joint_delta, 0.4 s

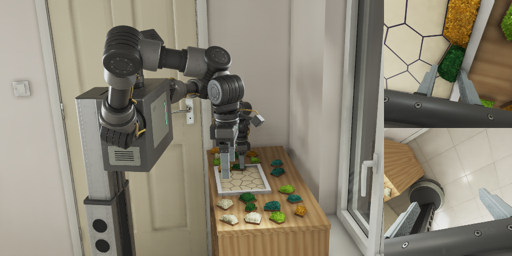R joints -18 143 17 105 -62 45 134, 449 -446 433, 0 0 -100, 0 -100 0, 110. L joints 66 75 -92 101 -67 -11 126, 382 528 34, 0 0 -100, -21 98 0, 38. Torso joints 762. Base. Camera 600 -1557 895, -21 93 -30, 98 20 -5

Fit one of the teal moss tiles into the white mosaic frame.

R500500500500500500500500 L510509507512483504505500 B500500500
